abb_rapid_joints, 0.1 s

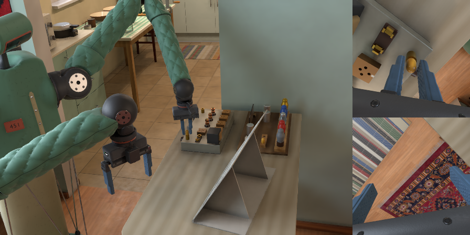R joints 89 17 -70 88 -92 110 -109, 797 68 330, 0 0 -100, 0 100 0, 110. L joints 19 128 -58 135 96 -41 165, 333 632 86, 0 0 -100, -53 -85 0, 21. Torso joints 580. Base. Camera 1647 -378 972, -73 53 -44, 62 78 -8
T_ROB_R: MoveAbsJ [89.1,17.0,-69.7,88.1,-91.9,109.8,-109.4], vmax, fine, tool0;
T_ROB_R: g_MoveTo 110.0;
T_ROB_L: MoveAbsJ [18.5,127.9,-58.3,135.2,96.1,-41.4,164.8], vmax, fine, tool0;
T_ROB_L: g_MoveTo 20.8;
Set_torso [579.6];
Set_base [0.0,0.0,0.0];

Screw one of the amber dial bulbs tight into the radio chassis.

T_ROB_L: MoveAbsJ [18.3,127.7,-57.9,135.1,96.2,-41.7,164.8], vmax, fine, tool0;
T_ROB_L: g_MoveTo 8.8;
